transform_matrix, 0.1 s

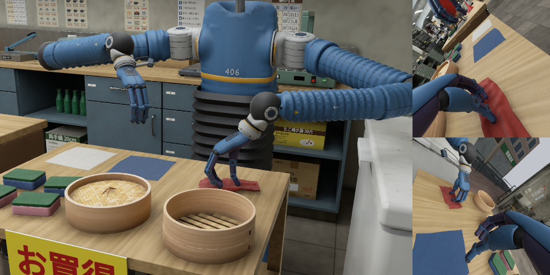R 639 -151 912, 6 6 -100, 71 70 9, 39, tips 15 14 144, 23 69 142, 6 68 142, -10 69 138. L 671 148 769, -1 5 -100, -34 94 5, 34, tips 15 -17 144, 23 -66 142, 6 -66 142, -11 -67 138. Camera 1719 409 1229, -91 -29 -30, -31 95 3
right matrix: -0.706 0.706 0.061 0.639 0.708 0.703 0.063 -0.151 0.002 0.088 -0.996 0.912; gripper: 0.039; thumb: 0.015 0.014 0.144; index: 0.023 0.069 0.142; middle: 0.006 0.068 0.142; ring: -0.010 0.069 0.138
left matrix: -0.942 -0.335 -0.015 0.671 -0.336 0.941 0.052 0.148 -0.004 0.054 -0.999 0.769; gripper: 0.034; thumb: 0.015 -0.017 0.144; index: 0.023 -0.066 0.142; middle: 0.006 -0.066 0.142; ring: -0.011 -0.067 0.138

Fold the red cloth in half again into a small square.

right matrix: -0.705 0.706 0.061 0.639 0.709 0.702 0.063 -0.151 0.002 0.088 -0.996 0.912; index: 0.023 0.068 0.142; middle: 0.006 0.069 0.142; ring: -0.010 0.070 0.138
left matrix: -0.942 -0.335 -0.016 0.670 -0.336 0.941 0.052 0.147 -0.003 0.055 -0.999 0.763; gripper: 0.035
